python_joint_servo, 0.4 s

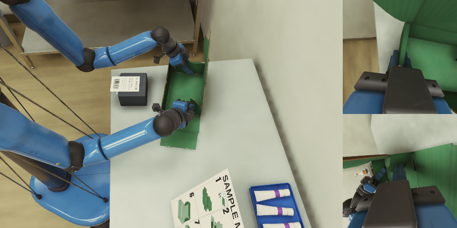R joints -11 12 95 36 -64 30, 614 8 925, 52 64 -57, -12 -61 -78, 0. L joints 3 15 98 9 -79 -15, 638 217 905, 56 -11 -82, -22 -98 -1, 13. Torso joints 679. Base. Camera 482 -560 1827, 5 51 -86, 100 -9 0
right.servo_j([-0.193, 0.212, 1.654, 0.623, -1.121, 0.526])
right.gripper.move(0.000)
left.servo_j([0.060, 0.256, 1.708, 0.149, -1.379, -0.270])
left.gripper.move(0.013)
torso.move(0.679)
base.move(0.000, 0.000, 0.000)

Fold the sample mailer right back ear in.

right.servo_j([-0.163, 0.182, 1.746, 0.629, -1.189, 0.539])
left.servo_j([0.054, 0.250, 1.712, 0.137, -1.366, -0.268])
left.gripper.move(0.006)
